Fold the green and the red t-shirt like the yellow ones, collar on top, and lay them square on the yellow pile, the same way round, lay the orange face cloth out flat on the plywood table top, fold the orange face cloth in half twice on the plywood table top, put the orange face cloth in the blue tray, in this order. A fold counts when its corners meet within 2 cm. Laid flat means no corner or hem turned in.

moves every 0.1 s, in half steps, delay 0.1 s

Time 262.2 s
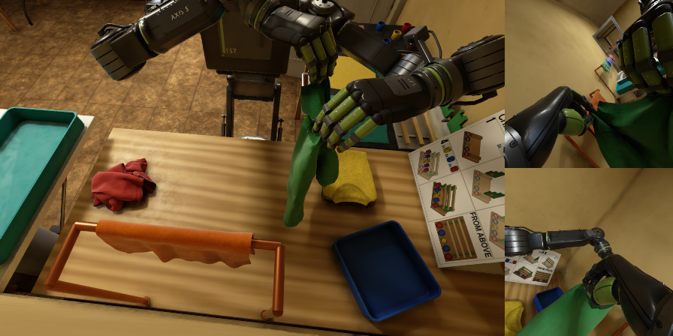C559 R535580354546582466567443452000t515548620i521559625m504553623r487553622l473555609e426587378 L533581317445582485579557521000t515450621i524439627m504450622r487450622l472448609e599603380

hold
hold
hold
hold
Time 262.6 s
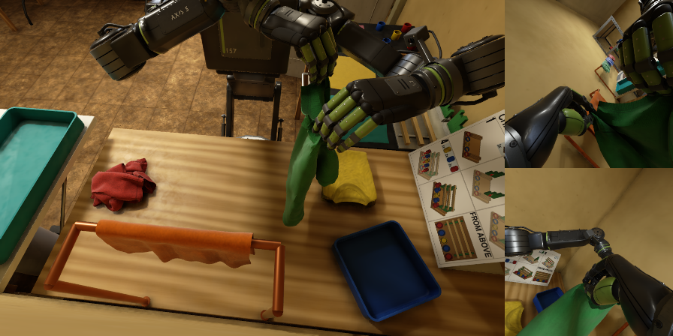C559 R535580354546582466567443452000t515548620i521559625m504553623r487553622l473555609e426587378 L533581317445582485579557521000t515450621i524439627m504450622r487450622l472448609e599603380

hold
hold
hold
hold
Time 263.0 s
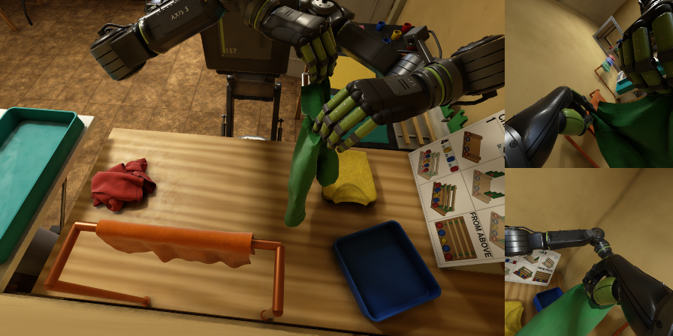C559 R535580354546582466567443452000t515548620i521559625m504553623r487553622l473555609e426587378 L533581317445582485579557521000t515450621i524439627m504450622r487450622l472448609e599603380

hold
hold
hold
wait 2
R497512505502500501500 L495512504500500497500
